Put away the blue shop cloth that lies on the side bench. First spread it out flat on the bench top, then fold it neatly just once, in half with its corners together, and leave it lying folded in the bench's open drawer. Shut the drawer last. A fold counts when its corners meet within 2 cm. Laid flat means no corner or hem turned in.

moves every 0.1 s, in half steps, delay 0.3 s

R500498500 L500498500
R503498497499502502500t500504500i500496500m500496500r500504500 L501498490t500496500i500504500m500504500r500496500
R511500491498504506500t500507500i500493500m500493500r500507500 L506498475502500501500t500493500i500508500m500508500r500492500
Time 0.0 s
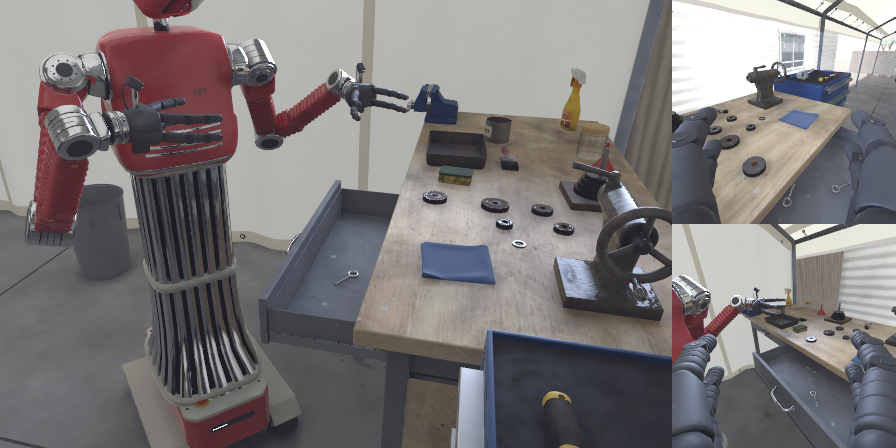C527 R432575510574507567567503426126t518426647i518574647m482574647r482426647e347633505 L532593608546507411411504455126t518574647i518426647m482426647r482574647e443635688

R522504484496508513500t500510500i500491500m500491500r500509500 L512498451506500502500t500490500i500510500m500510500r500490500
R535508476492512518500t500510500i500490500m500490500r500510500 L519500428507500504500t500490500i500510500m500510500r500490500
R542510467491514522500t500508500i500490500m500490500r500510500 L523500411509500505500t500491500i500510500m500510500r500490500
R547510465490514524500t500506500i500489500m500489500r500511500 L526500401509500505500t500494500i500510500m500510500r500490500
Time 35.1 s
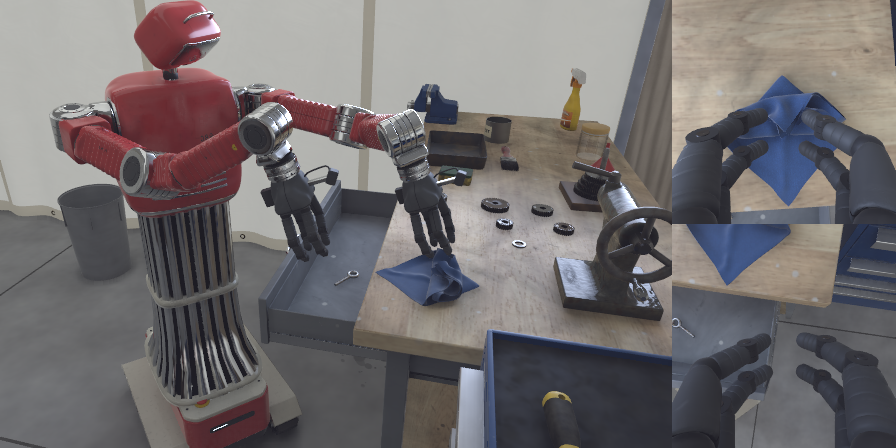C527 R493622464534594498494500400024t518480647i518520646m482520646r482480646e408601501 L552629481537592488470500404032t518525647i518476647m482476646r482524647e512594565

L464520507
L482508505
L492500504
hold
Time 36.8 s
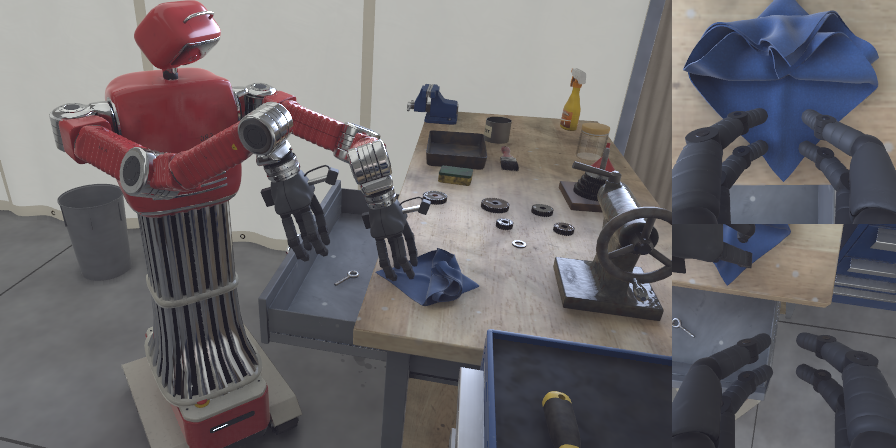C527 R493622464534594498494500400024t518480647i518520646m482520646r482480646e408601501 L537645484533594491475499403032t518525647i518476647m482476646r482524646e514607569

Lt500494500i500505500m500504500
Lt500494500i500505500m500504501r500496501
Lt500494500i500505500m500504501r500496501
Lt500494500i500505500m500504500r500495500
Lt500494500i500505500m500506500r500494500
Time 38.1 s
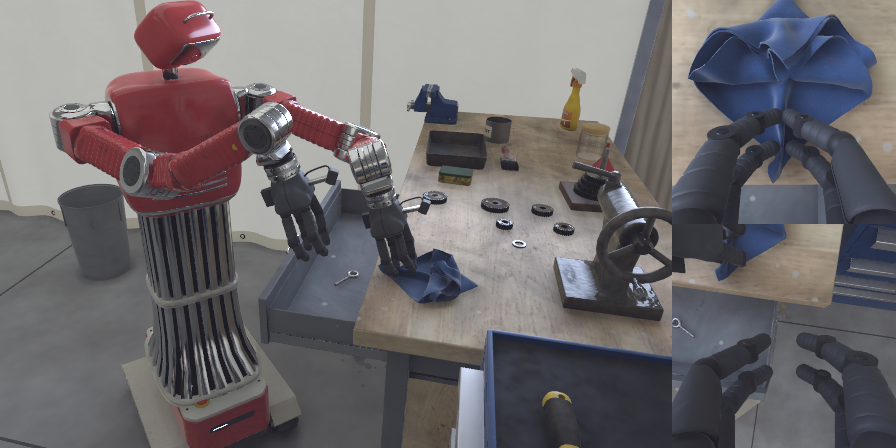C527 R493622464534594498494500400024t518480647i518520646m482520646r482480646e408601501 L537644484533594491475499403000t518504648i518491648m482489647r482509647e514607569

Lt500493497i500510496m500506497r500494497
Lt500487494i500518491m500515493r500485492
Lt500482491i500526486m500522488r500477488
Lt500481489i500527484m500525487r500475486
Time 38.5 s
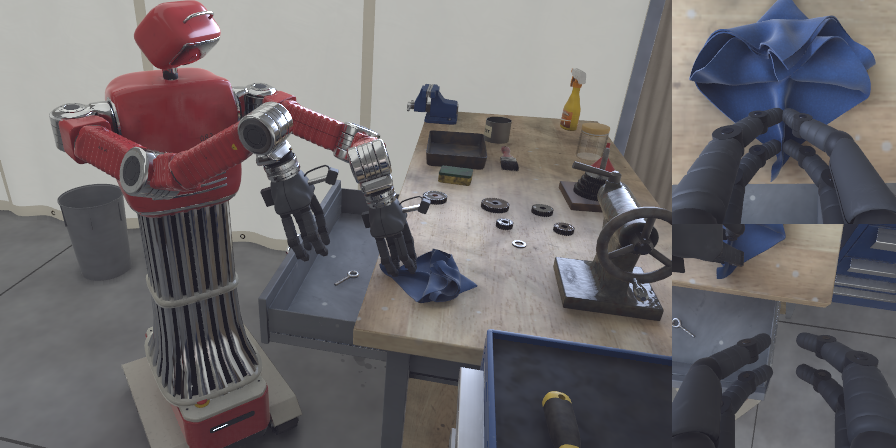C527 R493622464534594498494500400024t518480647i518520646m482520646r482480646e408601501 L537644484533594491475499403000t518504648i518493649m482490648r482507648e514607569

Lt500481490
Li500527485
Lt500482490
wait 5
L502482501501502498500
L506466500501504498500
L509446499501508498500
L509440499502510501500
L509442499500508500500
L506454500500506500500
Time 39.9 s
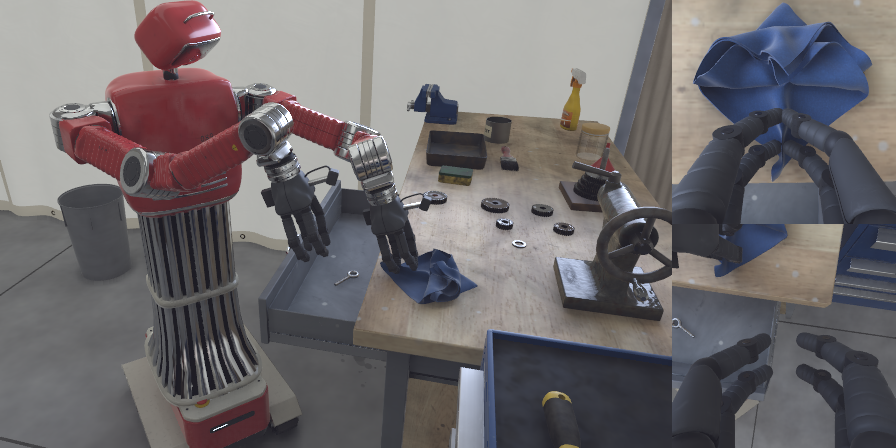C527 R493622464534594498494500400024t518480647i518520646m482520646r482480646e408601501 L538641484533594491474500404000t518503648i518493649m482491647r482507647e514605569

L504474501
hold
hold
hold
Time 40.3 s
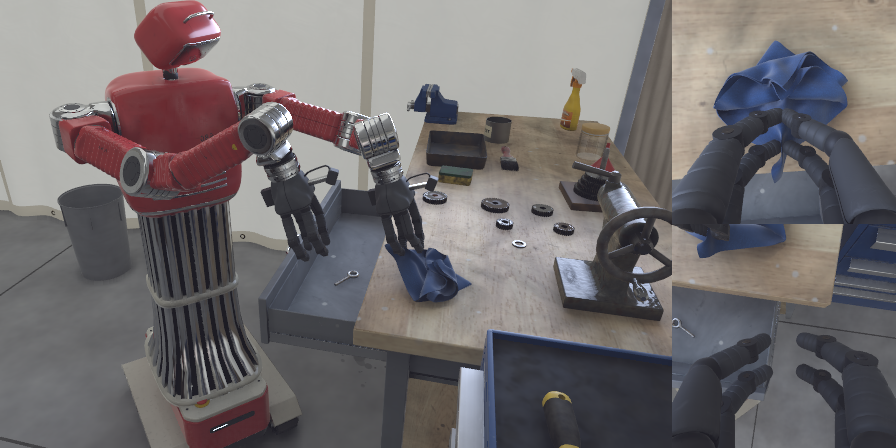C527 R493622464534594498494500400024t518480647i518520646m482520646r482480646e408601501 L540631483533594489468500405000t518503648i518493649m482491647r482507647e514599568

L499496502
hold
hold
hold
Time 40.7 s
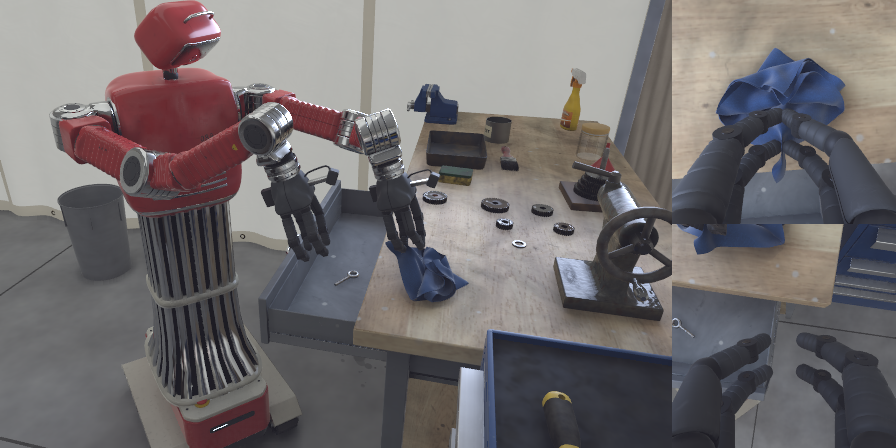C527 R493622464534594498494500400024t518480647i518520646m482520646r482480646e408601501 L540630483532594489468500405000t518503648i518493649m482491647r482507647e514598568

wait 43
R498494506499500496500t500498500i500502500m500502500r500498500 L502482501499504497500
R496490513497502489500t500494500i500505500m500505500r500495500e482538486 L506464500496506492500
R491488520498502480500t500491500i500508500m500508500r500492500e468560477 L513438498494510487500
R488486530498502474500t500492500i500508500m500508500r500492500 L518418495492514485500
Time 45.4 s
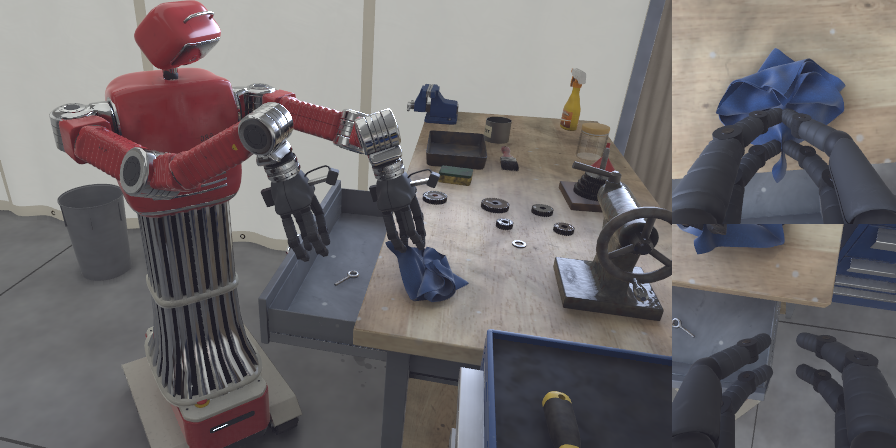C527 R493622464534594498494500400024t518480647i518520646m482520646r482480646e408601501 L540630483533594489467500405000t518503648i518493649m482491647r482507647e514598568

R487484534497502470500 L522404497493516483500
R488482536498502468500 L524400497491516482500
R486482536498502466500 L522398497490516480500
R486482536496502465500 L520396496490518480500
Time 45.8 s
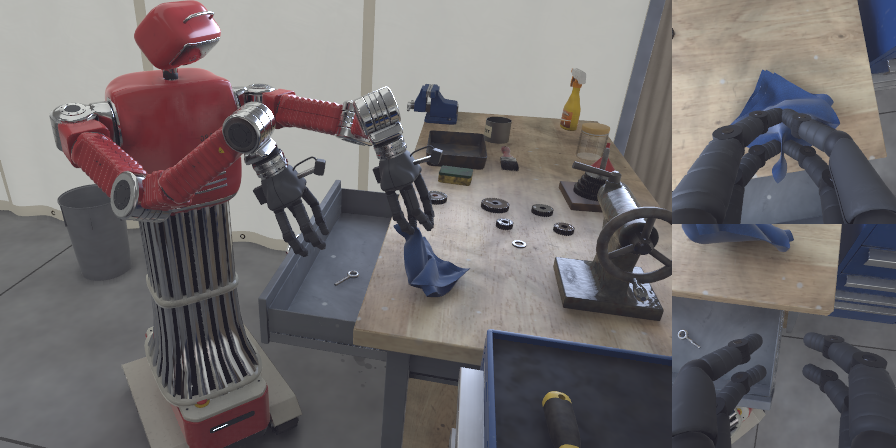C527 R492619468548587495492499400041t518471647i518528646m482528646r482472646e403612498 L544616482540590482460500409000t518503648i518493649m482491647r482507647e515593569

R488484532497502470500 L513398498489516482500
R491486527497502476500 L506402500488514484500
R492486525499502479500 L499404502488514486500
R492486525499502479500 L493404502488512486500
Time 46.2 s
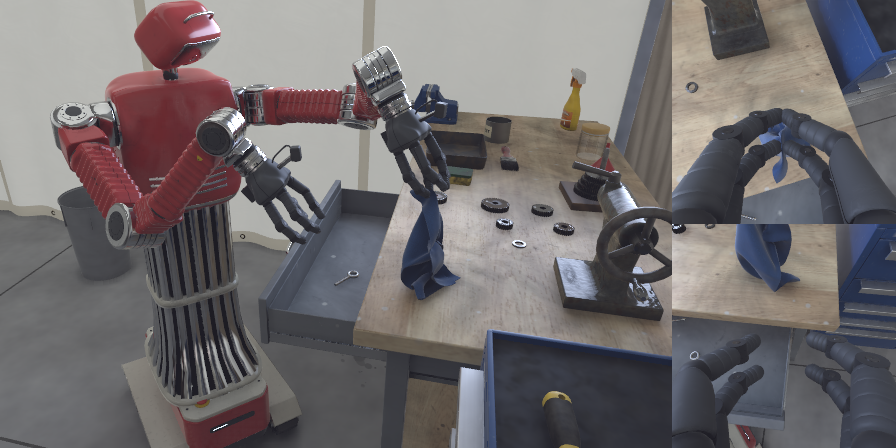C527 R490616475568573492490499401044t518470647i518530646m482530646r482470646e396629499 L549595481549582471449500414000t518503648i518493649m482491647r482507647e516583571

R493488523497502478500 L491404503488512486500e496472505
R493488523497502478500 L492404504488512486500
R493488523499502479500 L494406504490512486500
R492488525499502479500 L494404504488512486500
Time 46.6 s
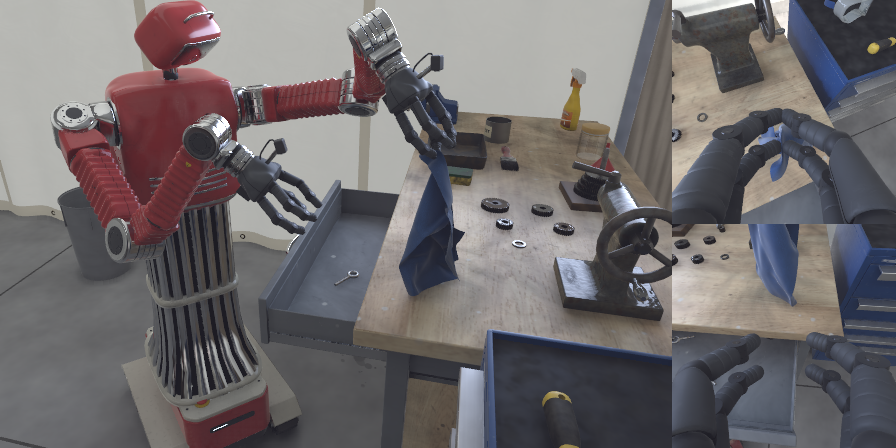C527 R488613480579561490488499401044t518470647i518530646m482530646r482470646e393639502 L549575480554574459441499420000t518503648i518493649m482491647r482507647e516575574

R492488525499502479500 L492404504488514486500
R493488523498502480500 L493412502490512486500
R494492517497500484500 L496430501491510489500
R496494513497500489500 L495452503494506492500
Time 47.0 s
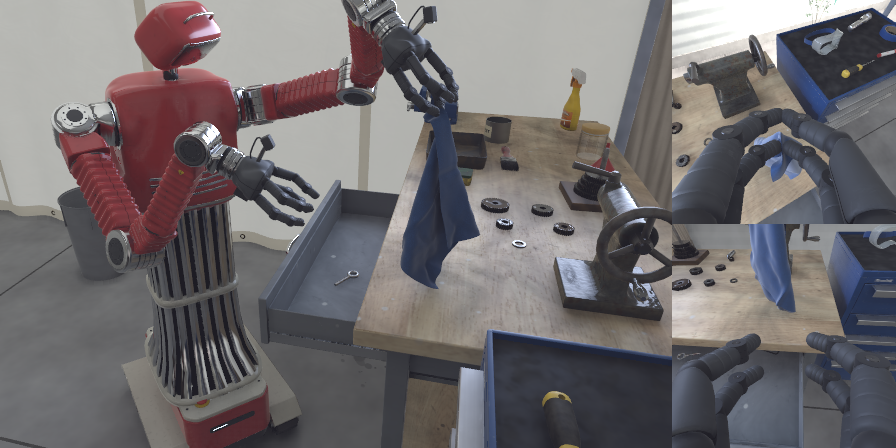C527 R487611485587547488486500401044t518470647i518530646m482530646r482470646e390648506 L548555480557564449433499425000t518503648i518493649m482491647r482507647e514568575

R498496508500500494500 L499474504
hold
R500496500 L499496502
hold
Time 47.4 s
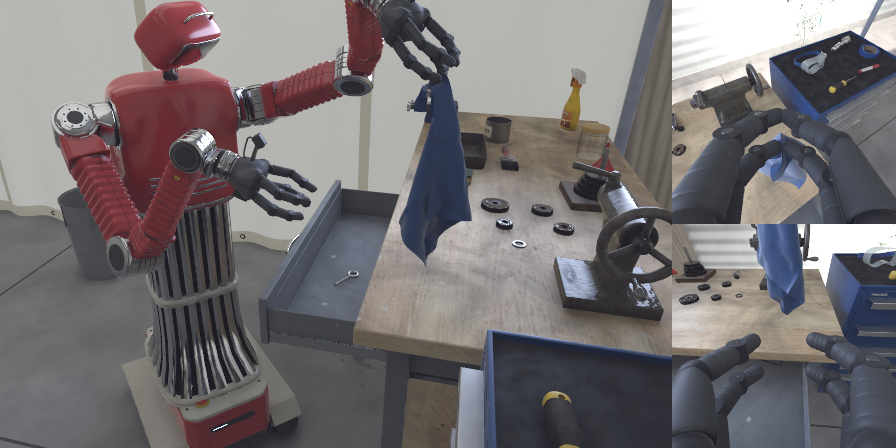C527 R486609488592538487486500401044t518470647i518530646m482530646r482470646e388653510 L547542480557558442429500430000t518503648i518493649m482491647r482507647e512562576

hold
hold
hold
hold
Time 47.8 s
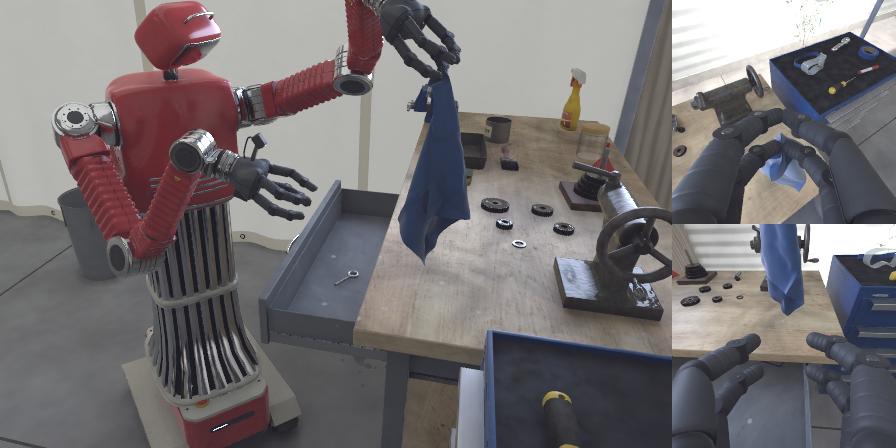C527 R486609488592538487486500401044t518470647i518530646m482530646r482470646e388654511 L547542480558558442429500430000t518503648i518493649m482491647r482507647e512561576

hold
hold
hold
hold
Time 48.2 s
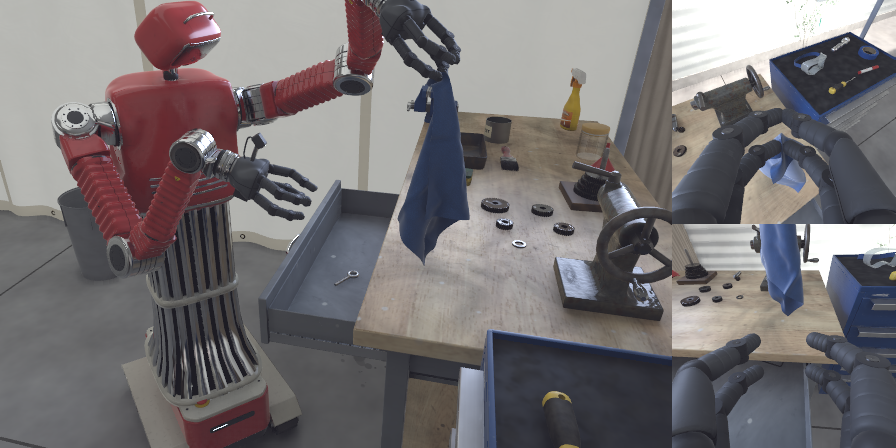C527 R486609488592538487486500401044t518470647i518530646m482530646r482470646e388654511 L547542480558558442429500430000t518503648i518493649m482491647r482507647e512561576

hold
hold
hold
hold
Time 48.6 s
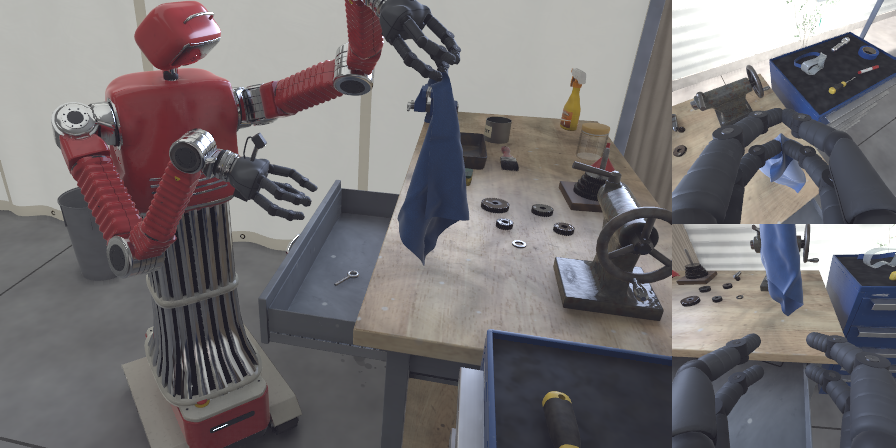C527 R486609488592538487486500401044t518470647i518530646m482530646r482470646e388654511 L547542480558558442429500430000t518503648i518493649m482491647r482507647e512561576

hold
hold
hold
hold
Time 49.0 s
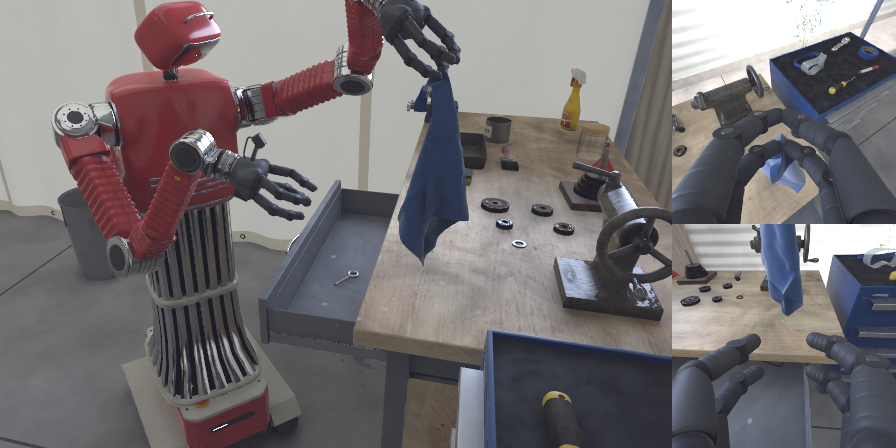C527 R486609488592538487486500401044t518470647i518530646m482530646r482470646e388654511 L547542480558558442429500430000t518503648i518493649m482491647r482507647e512561576

hold
hold
hold
hold
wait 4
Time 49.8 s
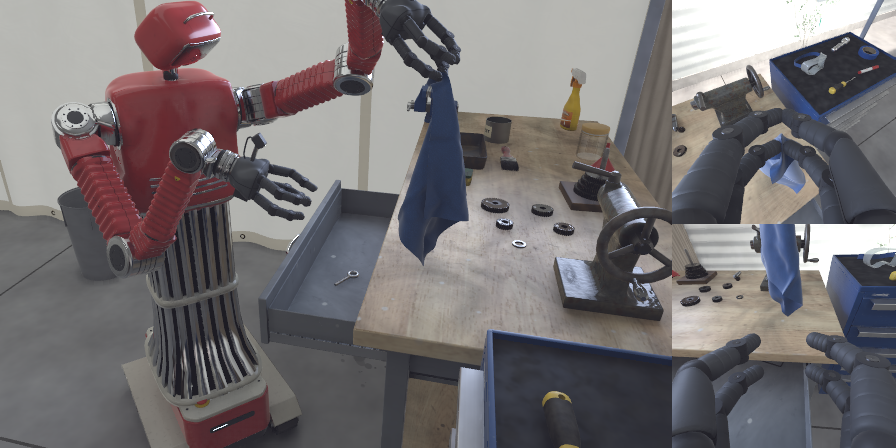C527 R486609488592538487486500401044t518470647i518530646m482530646r482470646e388654511 L547542480558558442429500430000t518503648i518493649m482491647r482507647e512561576

hold
hold
hold
hold
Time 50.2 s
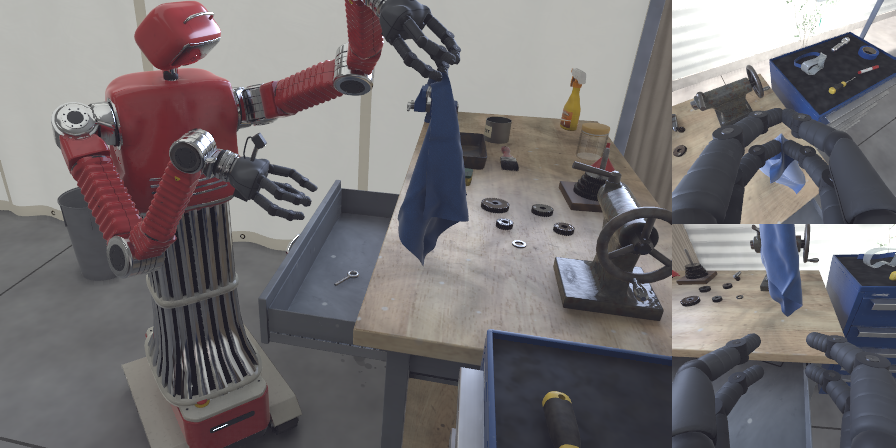C527 R486609488592538487486500401044t518470647i518530646m482530646r482470646e388654511 L547542480558558442429500430000t518503648i518493649m482491647r482507647e512561576

hold
hold
hold
hold
